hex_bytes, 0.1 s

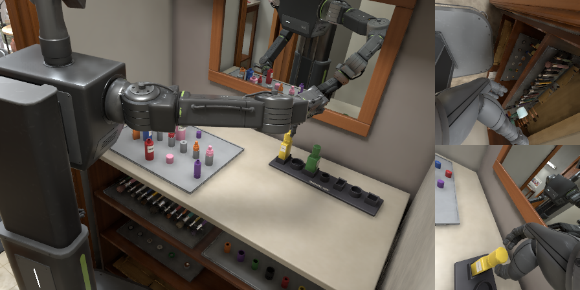R 312 655 1102, -3 100 3, -5 -3 100, 38, tips 12 13 104, 20 65 105, 5 64 105, -8 34 51, -18 33 46. L -426 907 940, 90 -22 37, -25 -97 3, 81, tips 13 10 103, 18 -89 104, 3 -90 105, -11 -90 102, -24 -88 86. Base. Camera 1621, 4 56 83, 100 -8 0

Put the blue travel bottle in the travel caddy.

800800800800800800858800800800800800800800800800800800800800800800800800800800800800000800800800800800800800800800800800800800800800800800800
